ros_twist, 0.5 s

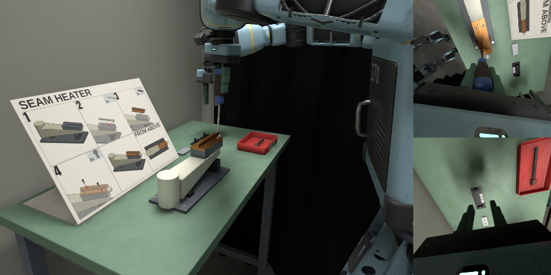R 578 -338 1009, 0 0 -100, -99 12 0, 36. L 461 -89 1108, 1 0 -100, 81 -59 1, 29. Base. Camera 206 681 1239, 34 -88 -33, -93 -36 1

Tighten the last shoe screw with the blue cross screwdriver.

right_twist: {linear: {x: 0.000, y: 0.000, z: 0.000}, angular: {x: 0.00, y: 0.00, z: 0.00}}
right_gripper: {position: 0.036}
left_twist: {linear: {x: -0.005, y: 0.007, z: -0.002}, angular: {x: 0.02, y: 0.01, z: -2.14}}
left_gripper: {position: 0.000}
cmd_vel: {linear: {x: 0.000, y: 0.000}, angular: {z: 0.000}}
